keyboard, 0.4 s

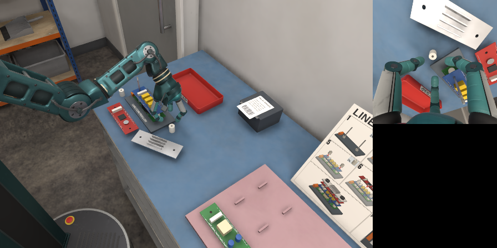R -68 710 689, 0 100 0, -84 0 54, 50, tips 0 -34 153, 28 16 152, -29 17 152. Base. Camera 790, -1 74 67, 100 1 0

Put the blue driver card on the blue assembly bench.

> a24 r52 w23 q16 z5
